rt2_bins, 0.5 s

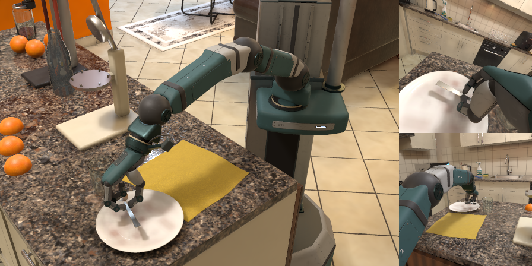R 724 -430 33, 31 18 -93, 49 -87 -1, 0, tips 18 34 107, 20 53 109, 6 45 63. Camera 1475 -203 758, -83 -7 -56, -8 100 0

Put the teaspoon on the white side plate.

0 130 128 108 129 128 129 255 128 127 128 128 129 129 128 128 128
